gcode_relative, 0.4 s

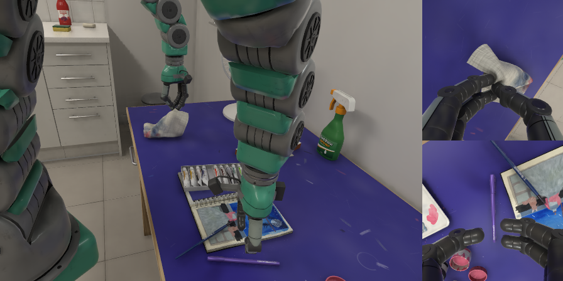R 340 -473 80, 1 0 -100, 81 59 1, 19, tips 0 -19 129, 12 17 131, -12 18 131. L 639 6 115, 0 0 -100, -97 23 0, 0, tips 0 7 145, 12 -5 146, -12 0 145. Camera -11 -615 498, 71 50 -50, 60 -80 7

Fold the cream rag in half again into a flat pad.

T1 G91 G1 X0.0 Y0.0 Z0.0 A0.0 B0.0 C0.0 S18.9
T2 G91 G1 X-21.4 Y-46.8 Z-26.7 A0.1 B0.0 C-2.2 S0.3
